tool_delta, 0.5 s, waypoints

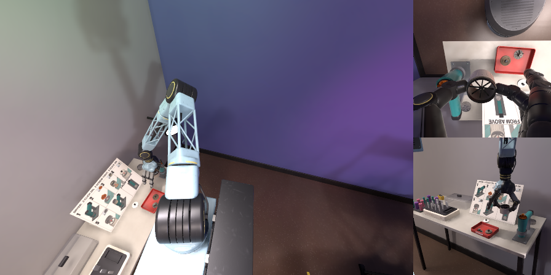R -388 1037 601, 0 100 0, -35 0 -94, 51, tips 0 -39 165, 30 97 176, 0 35 163, -30 94 176. Camera 1235, 0 73 68, 100 0 0

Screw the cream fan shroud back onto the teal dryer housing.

R486460469500501424485t500517494i500500500m500478491r500501500
